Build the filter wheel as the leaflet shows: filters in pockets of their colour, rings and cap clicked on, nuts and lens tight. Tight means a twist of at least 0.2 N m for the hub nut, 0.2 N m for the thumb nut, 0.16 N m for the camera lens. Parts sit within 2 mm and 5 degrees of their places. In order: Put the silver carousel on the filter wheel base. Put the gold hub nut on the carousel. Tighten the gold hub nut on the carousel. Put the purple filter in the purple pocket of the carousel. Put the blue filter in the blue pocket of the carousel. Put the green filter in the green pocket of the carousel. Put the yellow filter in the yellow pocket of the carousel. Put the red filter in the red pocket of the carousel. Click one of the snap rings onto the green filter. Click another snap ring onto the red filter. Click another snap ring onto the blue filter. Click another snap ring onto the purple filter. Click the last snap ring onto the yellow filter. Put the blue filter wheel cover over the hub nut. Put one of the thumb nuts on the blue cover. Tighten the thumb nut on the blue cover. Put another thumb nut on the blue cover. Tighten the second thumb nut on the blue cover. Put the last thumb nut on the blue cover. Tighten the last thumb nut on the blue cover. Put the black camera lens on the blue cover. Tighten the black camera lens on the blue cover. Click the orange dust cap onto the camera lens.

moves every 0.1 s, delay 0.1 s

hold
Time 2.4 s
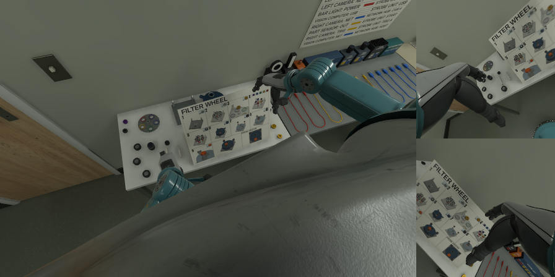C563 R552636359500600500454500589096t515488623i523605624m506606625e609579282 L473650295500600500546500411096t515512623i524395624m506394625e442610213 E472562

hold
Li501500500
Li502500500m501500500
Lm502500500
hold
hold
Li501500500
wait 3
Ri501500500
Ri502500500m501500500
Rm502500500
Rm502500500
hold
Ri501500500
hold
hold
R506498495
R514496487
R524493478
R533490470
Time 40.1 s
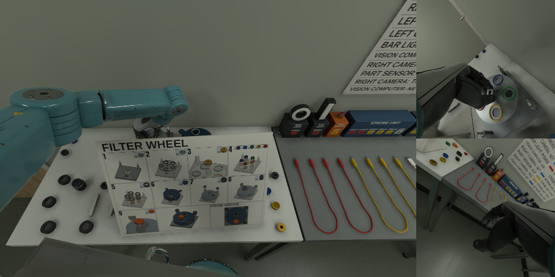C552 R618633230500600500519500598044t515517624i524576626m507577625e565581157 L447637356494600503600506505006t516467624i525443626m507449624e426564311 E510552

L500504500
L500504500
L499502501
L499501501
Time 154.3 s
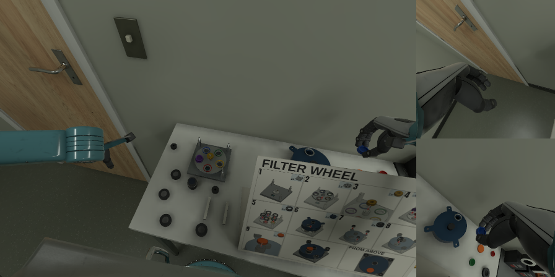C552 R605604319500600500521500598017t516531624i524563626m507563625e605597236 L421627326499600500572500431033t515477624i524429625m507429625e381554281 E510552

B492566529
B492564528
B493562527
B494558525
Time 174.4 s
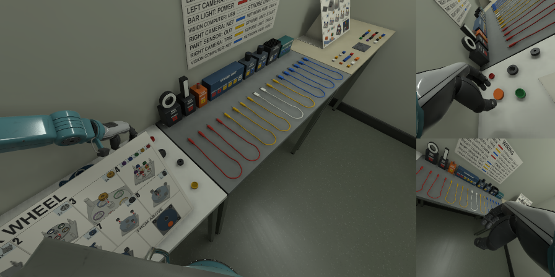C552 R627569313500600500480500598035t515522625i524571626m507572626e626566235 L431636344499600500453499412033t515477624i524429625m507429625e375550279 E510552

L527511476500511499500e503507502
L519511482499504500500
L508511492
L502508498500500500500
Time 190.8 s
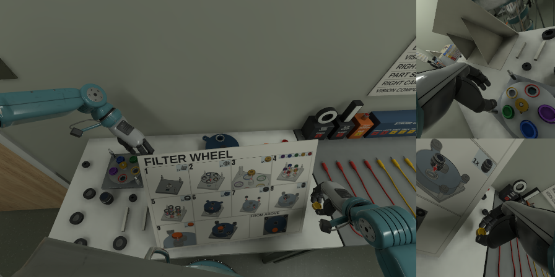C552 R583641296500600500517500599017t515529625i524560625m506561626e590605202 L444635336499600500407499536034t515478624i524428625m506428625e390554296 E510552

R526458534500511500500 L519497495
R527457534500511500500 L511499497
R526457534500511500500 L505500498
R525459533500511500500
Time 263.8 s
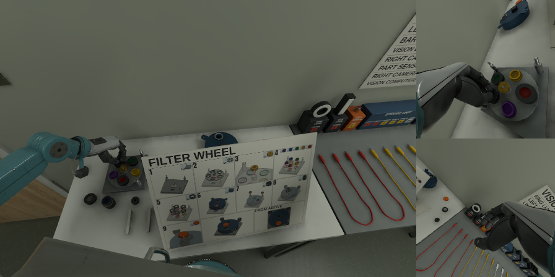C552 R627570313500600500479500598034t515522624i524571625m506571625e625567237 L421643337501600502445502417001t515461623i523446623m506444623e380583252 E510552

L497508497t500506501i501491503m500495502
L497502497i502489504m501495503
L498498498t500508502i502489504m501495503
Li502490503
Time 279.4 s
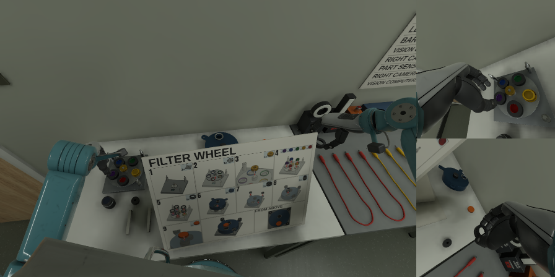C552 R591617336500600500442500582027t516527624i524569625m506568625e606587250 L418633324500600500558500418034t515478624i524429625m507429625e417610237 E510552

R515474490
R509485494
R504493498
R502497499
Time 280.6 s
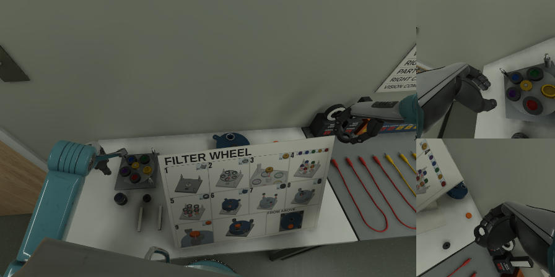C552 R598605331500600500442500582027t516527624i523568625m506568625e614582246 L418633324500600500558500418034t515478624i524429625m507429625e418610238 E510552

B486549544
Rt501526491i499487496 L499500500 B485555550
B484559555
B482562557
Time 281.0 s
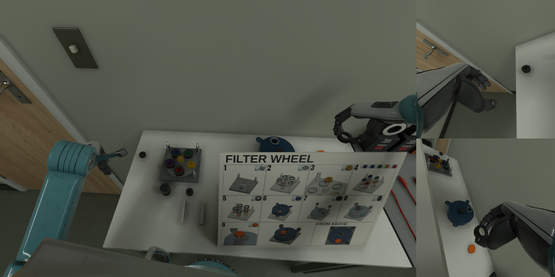C552 R598605331500600500442500582027t515527624i524568625m506568625e616582245 L418633324500600500558500418034t515478624i524429625m507429625e420610239 E510552

B482563558
B482562557
R500500500 B482560556
B483557553
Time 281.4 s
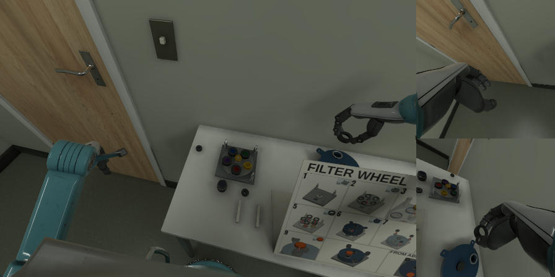C552 R598605331500600499442501582026t514526624i525568625m506568625e617582245 L418633324500600500558500418034t515478624i524429625m507429625e421610239 E510552

B485552548
B488545542
B490538535
B492530527
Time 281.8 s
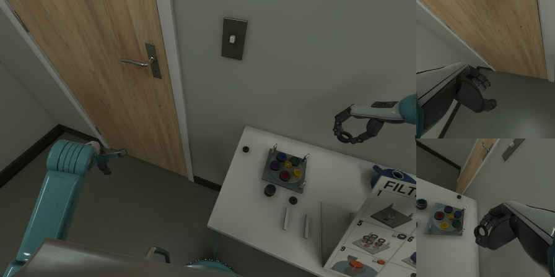C552 R598604331500600499442501582026t514526624i525568625m506568625e615582246 L418633324500600500558500418034t515478624i524429625m507429625e419610239 E510552

B495520519
B498510510
hold
hold
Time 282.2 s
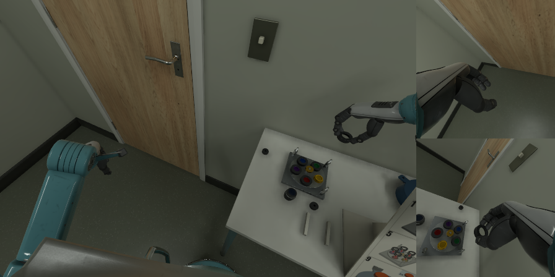C552 R598605331500600500442501582026t514526624i525568625m506568625e613582247 L418633324500600500558500418034t515478624i524429625m507429625e417610237 E510552

hold
hold
hold
hold
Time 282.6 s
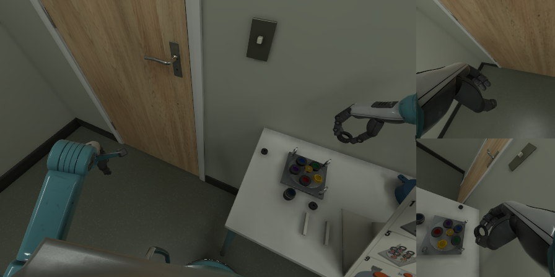C552 R598605331500600500442500582026t514526624i525568625m506568625e613582247 L418633324500600500558500418034t515478624i524429625m507429625e417610237 E510552

Rt504526491i497487496
hold
hold
R497504493500506500500t502524492i498489496m500488495
R493509484500512500500t501518495i499491498m500491497
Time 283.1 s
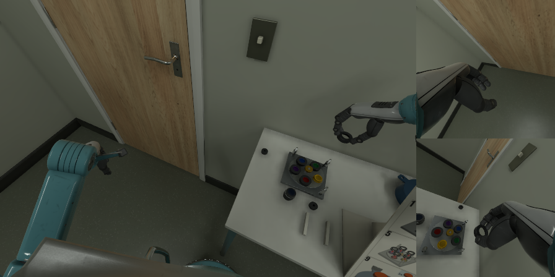C552 R598605331500600500442500582027t516526624i524568625m506568625e612582247 L418633324500600500558500418034t515478624i524429625m507429625e417610237 E510552

R489515474500519500500t501520494m500490496
R486517469500524500500t501523493i498489497m500489496
R485519468500527500500t502525491i498487496m500487495
R486521470500528500500t502526491i498486496m500486495
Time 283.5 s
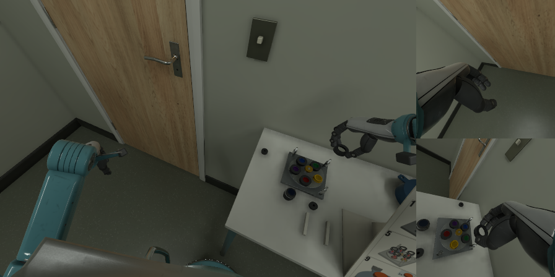C552 R594610321500600500465500594027t516526624i524569625m506568625e613588234 L418633324500600500558500418034t515478624i524429625m507429625e416610237 E510552

R488522475500530500500e480523472
R491522481500531500500i498487496e474524480
R495522489500531500500
R498522495499531500500
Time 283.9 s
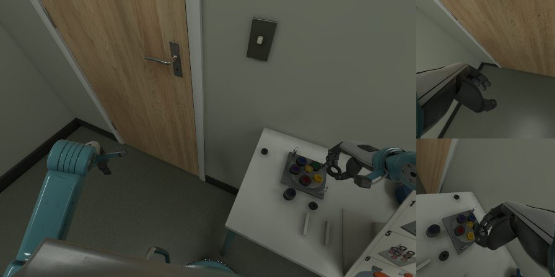C552 R589619311500600500509500600027t516526624i524568625m506568625e605597221 L418633324500600500558500418034t515478624i524429625m507429625e416610238 E510552

R501523503499531500500
R504523509500531500500
R508523516500530499500
R510522520500529499500
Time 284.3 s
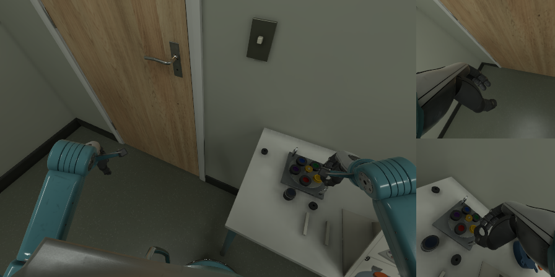C552 R589629311499600500552500585027t516526624i524568625m506568625e592606223 L418633324500600500558500418034t515478624i524429625m507429625e417610237 E510552

R509520520500525500500
R507518516500519500500
R504515509500511499500
R501512503
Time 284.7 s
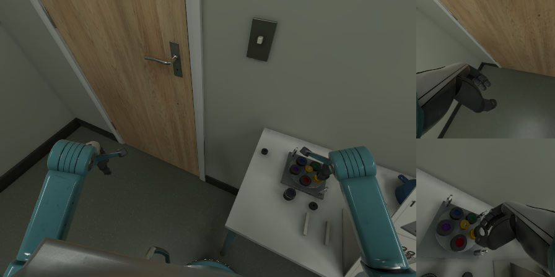C552 R593637318499600500580500561027t516526624i524568625m506568625e582609233 L418633324500600500558500418034t515478624i524429625m507429625e417610237 E510552

R500507500
hold
hold
hold
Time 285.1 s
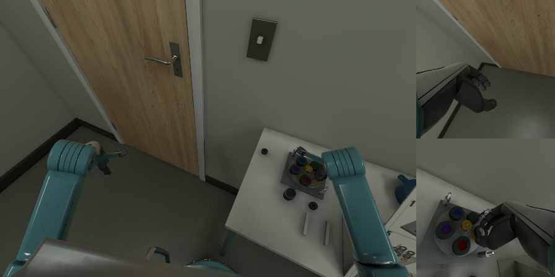C552 R593641319500600500582500558027t516526624i524568625m506568625e580609233 L418633324500600500558500418034t515478624i524429625m507429625e417610237 E510552

Rt501527491
hold
R500502500
R500504500
R500505500
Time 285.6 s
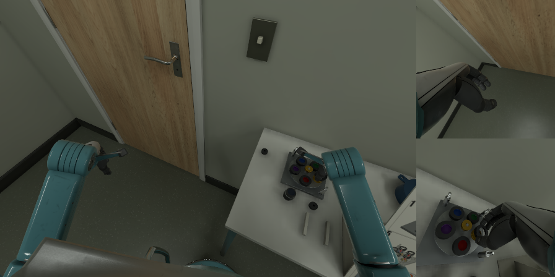C552 R593641319500600500582500558027t515526624i524568625m506568625e580609233 L418633324500600500558500418034t515478624i524429625m507429625e417610237 E510552

R500505500
R500505500
R500505500
R500505500
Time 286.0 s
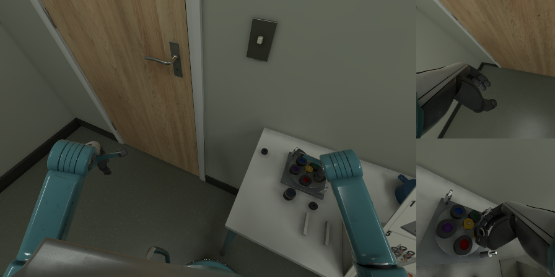C552 R593643319500600500581500558027t514526624i524568625m506568625e580609233 L418633324500600500558500418034t515478624i524429625m507429625e417610237 E510552

R500505500
R500504500
R500503500
R500502500
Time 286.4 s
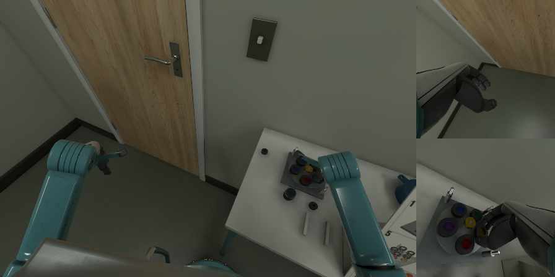C552 R593645319500600500582500558027t514526624i524568625m506568625e580609232 L418633324500600500558500418034t515478624i524429625m507429625e417610237 E510552

R500502499499500500500
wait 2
Rt502520494i499490498m500490496
Rt501507498i499497499m500496499
Rt500499500i500501500m500501500
Rt500499500i500501500m500501500
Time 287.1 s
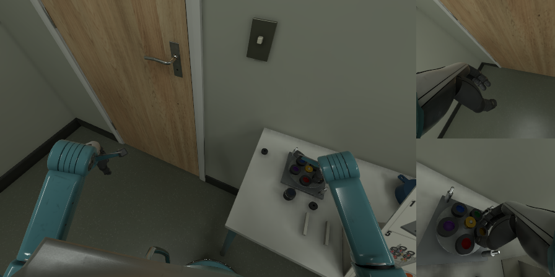C552 R593645319500600500582500558028t515525624i524568625m506568625e580609233 L418633324500600500558500418034t515478624i524429625m507429625e417610238 E510552

Rt500499500i500502500m500502500
R500501500t500498500i500502500m500502500
Rt500496500i500504500m500504500
Rt500496500i500504500
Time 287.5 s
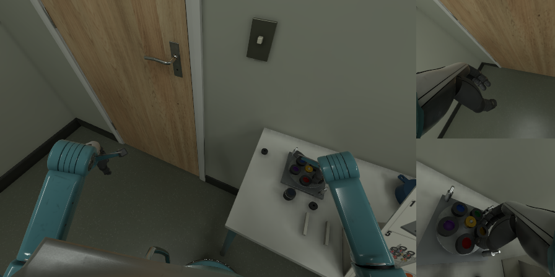C552 R593646319500600499582500558033t514523624i524571625m506571625e580609232 L418633324500600500558500418034t515478624i524429625m507429625e417610237 E510552

Ri500502500m500502500
Ri500499500
hold
R500497500
R501493500t501499500
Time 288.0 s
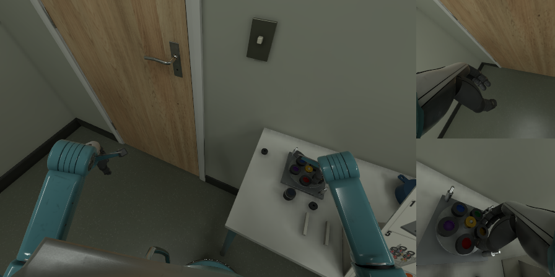C552 R593646319500600499581500558038t514520624i524572625m506574625e580609233 L418633324500600500558500418034t515478624i524429625m507429625e416610237 E510552

R501490500
R500490500
R500493500i500501500
Rt500501500
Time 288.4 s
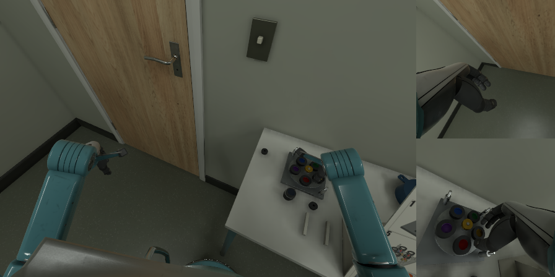C552 R593642319500600500581500558038t515519624i524572625m506574625e580609233 L418633324500600500558500418034t515478624i524429625m507429625e417610237 E510552

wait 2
Rt500505500i500495500m500494500
Rt500510500i500490500m500488500
Rt500511500i500489500m500488500
Rt500510500i500490500m500494499
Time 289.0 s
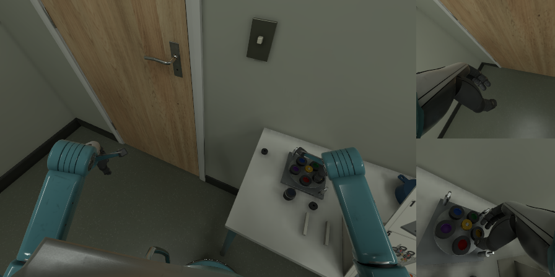C552 R594641319500600500582500558030t515524624i524569625m506569626e580609233 L418633324500600500558500418034t515478624i524429625m507429625e417610237 E510552

Rt500503500i500496500m500495499
Rt500503500i500497500m500497500
Rt500502499m500498500
Rt501511496i499495498m500495498
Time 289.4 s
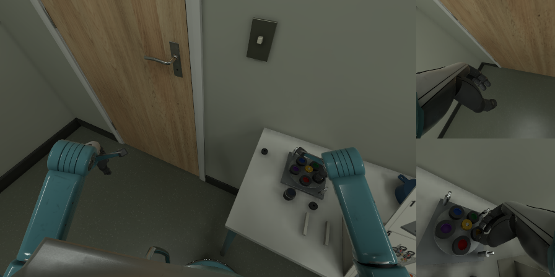C552 R594641319500600500582500558013t515532624i524560625m506560625e580609233 L418633324500600500558500418034t515478624i524429625m507429625e417610237 E510552

Rt500501500i499500500m500499500
Rt501508498i499496499m500495499
R500502500t501514495i499493498m500493497
R500504500t499497502i501501501m500502501
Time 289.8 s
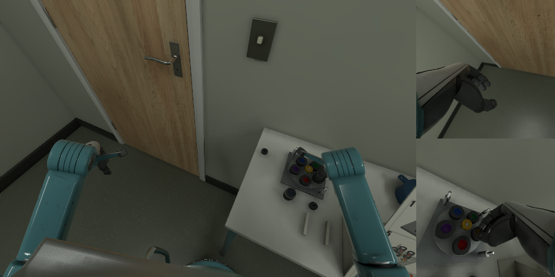C552 R594641319500600500582500558005t516537623i523558625m506557625e580609233 L418633324500600500558500418034t515478624i524429625m507429625e417610237 E510552

R500506500t499493503
R500507500
R500508500t500495501
R500511500t500494501i500504501
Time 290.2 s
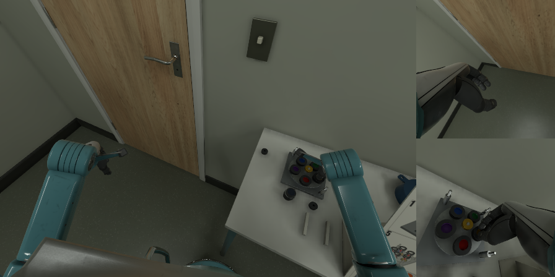C552 R594643319501600500582500558003t515539624i524556625m506557625e580609233 L418633325500600500558500418034t515478624i524429625m507429625e417610238 E510552

R500512499t500493501m500503501
Ri501505501
R499508498t501493502i501506501m501504501
R499502498t501492503i501506502
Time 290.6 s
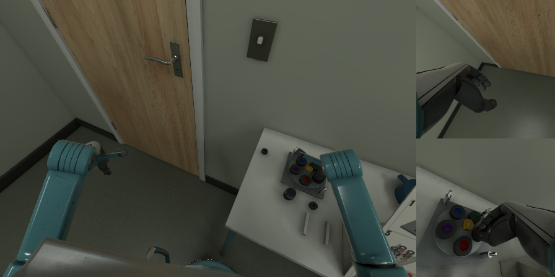C552 R594643320501600501581499558004t514538623i523556624m506557624e580609233 L418633325500600500558500418034t515478624i524429625m507429625e417610238 E510552

R499499499t501491503i501506502m501504502e504499500
R500499499t500492502i501505501
Ri500503501m500499500
Rt500502499i500501500m499498499
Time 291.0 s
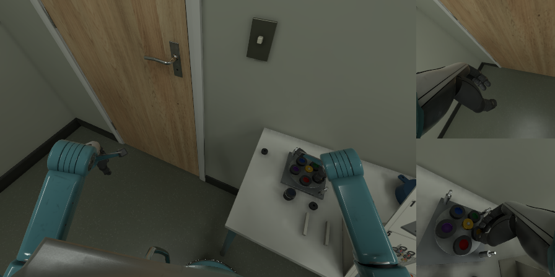C552 R594643319500600500581500558016t515531625i524562626m507561626e581609233 L418633324500600500558500418034t515478624i524429625m507429625e416610237 E510552

Rt500504499i500497500
R500496501t500499499i500502499m499505500 L497497502500503500500
R500489501t500491499i500508499m500511500 L491491504500509500500
R500478500500498500500t500490500i499510499m500511500 L484484506500516500500
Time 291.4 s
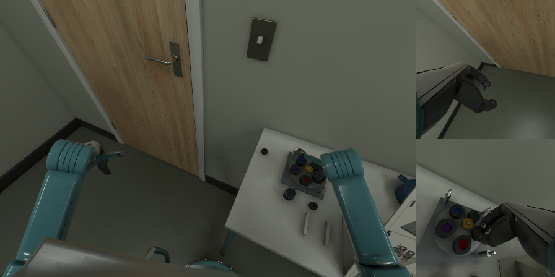C552 R594642319500600499581500558014t515532625i524562626m506560625e581609233 L418632325500600500556500417034t515478624i524429625m507429625e416610238 E510552

R500466500500494500500i500507500 L480478508500522500500
R505459498500488500500 L481473507500526500500
R513458494500481500500 L486470502500529500500
R523462489500476501500 L491469496500530499500
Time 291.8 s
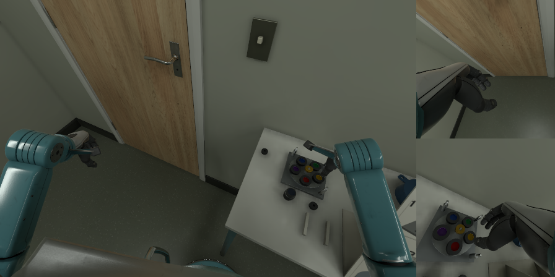C552 R594629319500600500576500565034t515522625i524572625m506571625e585607235 L410623328500600500529500404034t515478624i524429625m507429625e402604239 E510552

R532468484500474501500 L494469492500530499500
R537472483500473500500 L495472490500528499500
R538474482500473500500 L496476490500524500500
R537473483500473501500 L497482492500518500500
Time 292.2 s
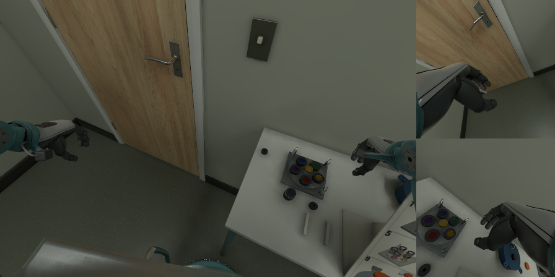C552 R607615313500600500547500588034t515522625i524572625m506571625e601600227 L407610325500600500486500401034t515478624i524429625m507429625e389594239 E510552

R535470485500473501500 L497489495500511499500
R528465490500473500500 L498494497500506499500
R519458497500473500500
R512452503500476500500
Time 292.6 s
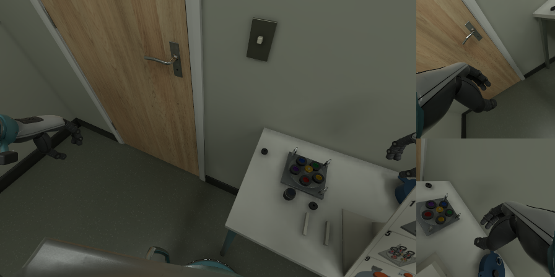C552 R621602307500600500508500600034t515522625i524572625m506571625e614588221 L406605323500600501467501406034t515478624i524429625m507429625e385590238 E510552

R508448508500482501500
R506450510500489501500
R505456510500495500500
R504466509
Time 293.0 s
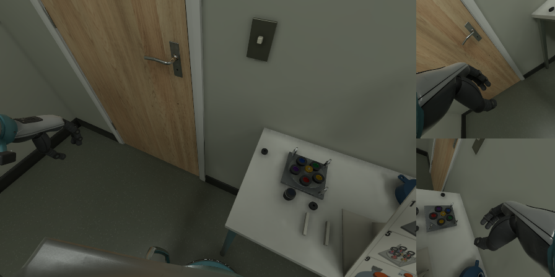C552 R625580309500600500481500598034t515522625i524572625m506571625e624574229 L406605322500600501467501406034t515478624i524429625m507429625e385590238 E510552

R503478506
R501489503
R500496501
hold
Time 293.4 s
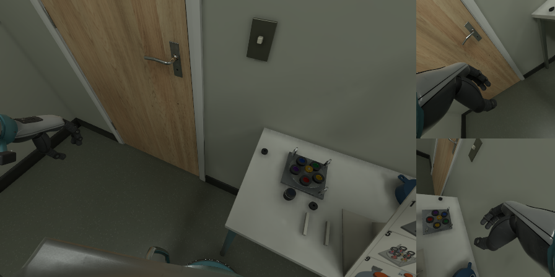C552 R626570312500600500479500598034t515522625i524572625m506571625e626567235 L406605322500600500467501406034t515478624i524429625m507429625e385590238 E510552

hold
B501498498
B502493493
B505485486
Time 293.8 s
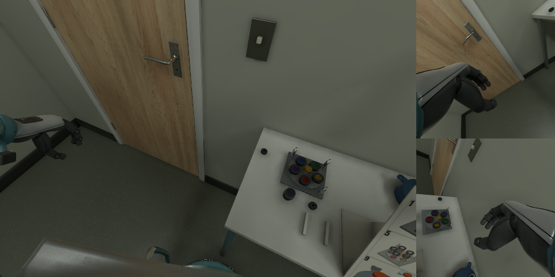C552 R627569312500600500479500598034t515522625i524572625m506571625e626567236 L406605322501600501467501406034t515478624i524429625m507429625e385590238 E510552

B507477478
B510470470
R502501500 B512464463
B513458458
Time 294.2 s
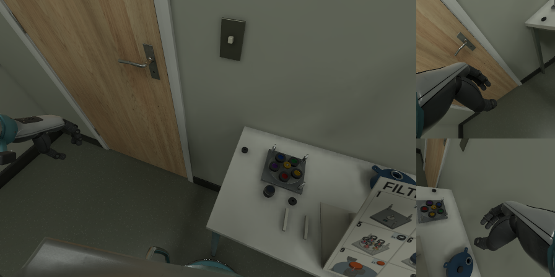C552 R626570312500600500480500598034t515522625i524572625m506571625e624567237 L406605322501600500467501406034t515478624i524429625m507429625e383590236 E510552

B514452452
B515447447
B517442443
B518439440
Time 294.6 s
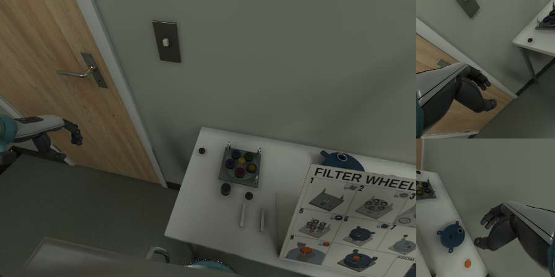C552 R627570312500600500480500598034t515522625i524572625m506571625e622567238 L406605322500600500467500406034t515478624i524429625m507429625e381590235 E510552

B518437437
B518435435
B518434434
B518434435
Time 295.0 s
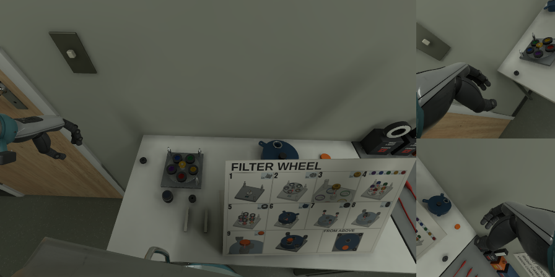C552 R627570312500600500480500598034t515522625i524572625m506571625e622567238 L406605322500600500467500406034t515478624i524429625m507429625e381590235 E510552

B519435436
B518437438
L500500500500500500500 B517440440
B516444444
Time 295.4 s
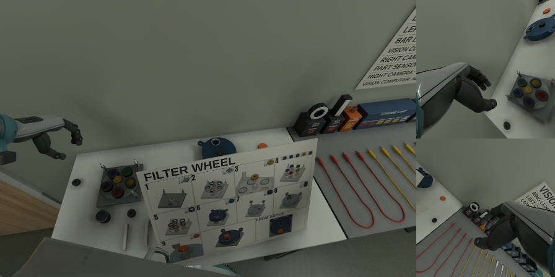C552 R626570312500600500479500598034t515522625i524572625m506571625e622567237 L406605322500600500467500406034t515478624i524429625m507429625e381590235 E510552

B515449449
B514454454
B513459459
B511466465
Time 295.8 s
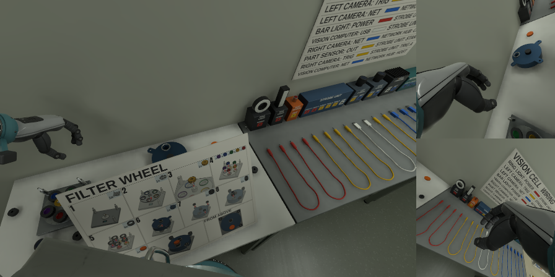C552 R626570312500600500479500598034t515522625i524572625m506571625e623567237 L406605322500600500467500406034t515478624i524429625m507429625e382590236 E510552

B509473473
B506480480
B504487487
hold
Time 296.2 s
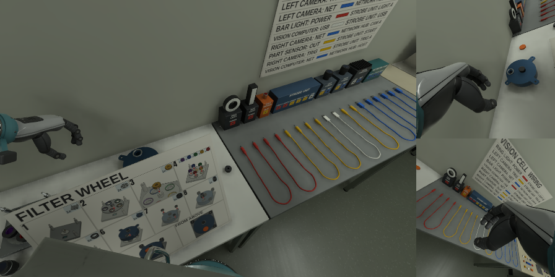C552 R626570312500600500479500598034t515522625i524572625m506571625e625567236 L406605322500600500467500406034t515478624i524429625m507429625e384590238 E510552

hold
hold
hold
hold
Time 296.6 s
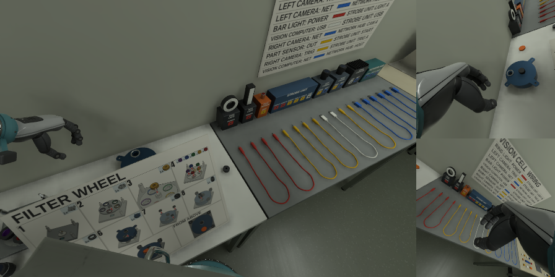C552 R627570312500600500479500598034t515522625i524572625m506571625e626567235 L406605323500600500467500406034t515478624i524429625m507429625e385590238 E510552

L504487501500503500500t500501500i500499500m500499500
L508474502500505500500
L513459504500508500500
L519451506500512500500
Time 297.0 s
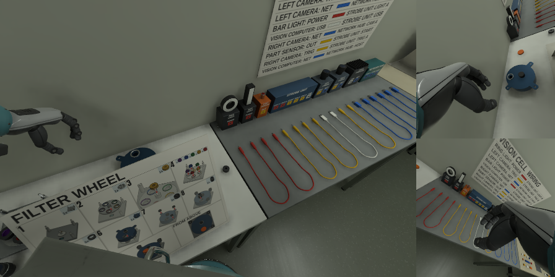C552 R627570312500600500479500598034t515522625i524572625m506571625e626567235 L408597323500600500462500408035t515478624i524428625m507428625e383588242 E510552

L528451509500516500500
L537459512500520500500
L543472514500521500500
L546484515500522499500
